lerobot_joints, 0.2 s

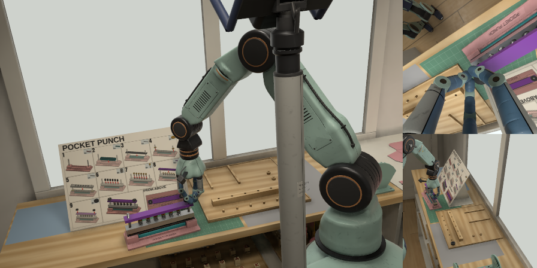R joints -29 28 108 -3 40 13, 415 235 112, 0 0 -100, 95 31 0, 2, tips 0 -4 147, 11 -2 148, -10 5 147. Torso joints 322. Base. Camera -601 646 787, 84 -38 -38, -44 -90 -7
{"j1.pos": -29.4, "j2.pos": 27.8, "j3.pos": 108.1, "j4.pos": -2.8, "j5.pos": 40.4, "j6.pos": 13.4, "grip.pos": 1, "thumb_x.pos": 0.0, "thumb_y.pos": -4.5, "thumb_z.pos": 146.8, "index_x.pos": 11.3, "index_y.pos": -1.7, "index_z.pos": 148.5, "middle_x.pos": -9.7, "middle_y.pos": 5.5, "middle_z.pos": 147.2, "t1.pos": 322.1, "forward.pos": 0.0, "left.pos": 0.0, "turn_left.pos": 0.0}

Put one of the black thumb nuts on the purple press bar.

{"j1.pos": -29.4, "j2.pos": 26.9, "j3.pos": 107.8, "j4.pos": -2.8, "j5.pos": 41.8, "j6.pos": 13.5, "grip.pos": 0, "thumb_x.pos": 0.0, "thumb_y.pos": -4.9, "thumb_z.pos": 146.8, "index_x.pos": 4.0, "index_y.pos": 2.2, "index_z.pos": 146.8, "middle_x.pos": -4.2, "middle_y.pos": 2.5, "middle_z.pos": 146.3, "t1.pos": 322.1, "forward.pos": -0.1, "left.pos": 0.1, "turn_left.pos": 0.0}
